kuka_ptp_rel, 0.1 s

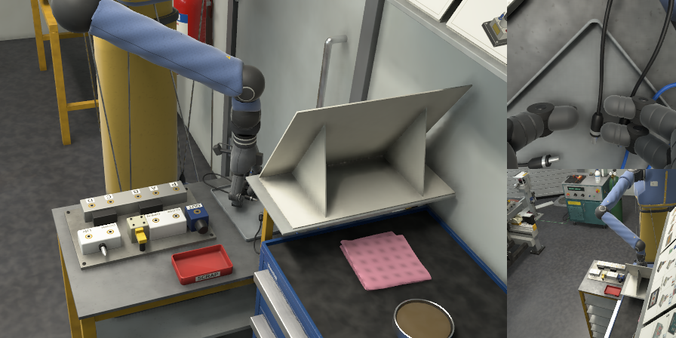R joints 77 32 -104 84 -67 -9 17, 805 -189 13, 2 2 -100, -56 83 1, 23, tips 0 -24 158, 15 22 160, -15 21 159. Torso joints 909. Base. Camera 1937 -1088 1116, -63 52 -57, 60 80 6

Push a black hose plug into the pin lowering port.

PTP_REL {A1 0.12, A2 0.04, A3 -0.33, A4 -0.39, A5 0.30, A6 0.30, A7 -0.37}
GRIP(13.4)
SET_thumb({thumb_x 0.0, thumb_y 3.9, thumb_z -1.5})
SET_index({index_x 0.0, index_y -3.4, index_z -1.1})
SET_middle({middle_x 0.0, middle_y -3.3, middle_z -1.0})
